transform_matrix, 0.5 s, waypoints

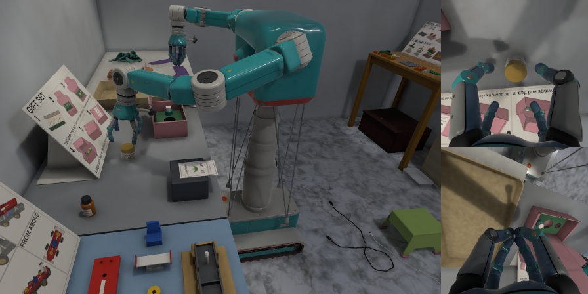R 391 -242 974, 8 19 -98, 44 87 20, 5, tips 0 -9 123, 9 0 123, 0 9 123, -9 0 124. L 605 219 857, 17 -2 -99, -61 78 -12, 88, tips 0 51 123, 51 0 124, 0 -51 123, -51 0 123. Base. Camera 446 1130 1365, -17 -83 -54, -98 18 3
right matrix: -0.895 0.440 0.079 0.391 0.447 0.875 0.188 -0.242 0.014 0.203 -0.979 0.974; gripper: 0.005; thumb: 0.000 -0.009 0.123; index: 0.009 0.000 0.123; middle: 0.000 0.009 0.123; ring: -0.009 0.000 0.124
left matrix: -0.771 -0.613 0.169 0.605 -0.625 0.780 -0.022 0.219 -0.118 -0.123 -0.985 0.857; gripper: 0.088; thumb: 0.000 0.051 0.123; index: 0.051 0.000 0.124; middle: 0.000 -0.051 0.123; ring: -0.051 0.000 0.123
base: 0.000 0.000 0.000

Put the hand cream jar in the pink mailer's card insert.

right matrix: -0.895 0.440 0.078 0.391 0.447 0.875 0.188 -0.242 0.015 0.203 -0.979 0.974
left matrix: -0.771 -0.614 0.169 0.605 -0.626 0.780 -0.022 0.221 -0.118 -0.123 -0.985 0.807; gripper: 0.075; thumb: 0.000 0.045 0.123; index: 0.046 0.000 0.124; middle: 0.000 -0.044 0.123; ring: -0.044 0.000 0.123
